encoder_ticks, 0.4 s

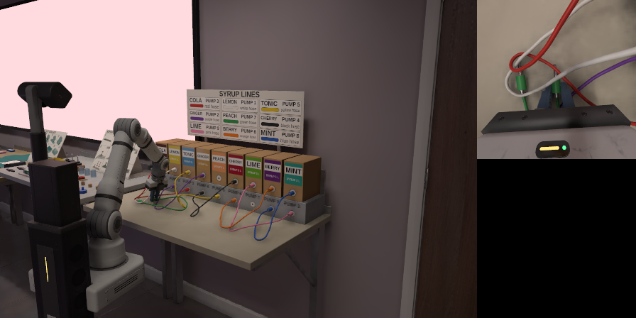R joints -12 27 102 25 44 -77, 599 183 15, 10 32 -94, 95 -30 0, 17. Torso joints 340. Base. Camera -1031 -1123 639, 88 43 -20, 44 -90 0
1909,2358,3206,2333,2546,1168,17,340,0,0,2048

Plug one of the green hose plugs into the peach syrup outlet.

1952,2255,3231,2332,2606,1197,0,340,0,0,2048
